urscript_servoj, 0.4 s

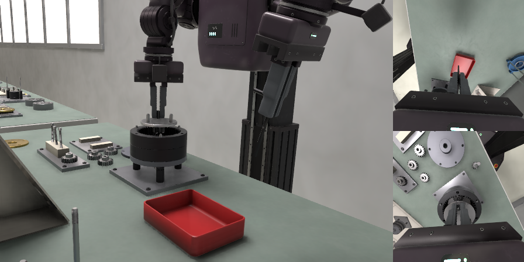R joints 108 4 -107 101 -71 14 -52, 390 51 150, 0 0 -100, -86 51 0, 7. L joints 142 70 -143 91 -81 29 24, 460 428 222, 4 -26 -97, 99 14 0, 5. Torso joints 779. Base. Camera 855 725 293, -64 -74 -22, -76 65 4
servoj([1.8810, 0.0748, -1.8634, 1.7696, -1.2420, 0.2501, -0.9094]) # right
rq_move(238) # right
servoj([2.4739, 1.2281, -2.4934, 1.5831, -1.4077, 0.5063, 0.4160]) # left
rq_move(244) # left
set_torso([0.779])
set_base([0.000, 0.000, 0.0000])

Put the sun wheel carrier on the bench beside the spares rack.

servoj([1.9088, 0.0784, -1.8506, 1.7745, -1.2490, 0.2771, -0.9055]) # right
rq_move(255) # right
servoj([2.4753, 1.2287, -2.4933, 1.5834, -1.4091, 0.5062, 0.4156]) # left
rq_move(255) # left
set_base([0.000, 0.000, 0.0002])
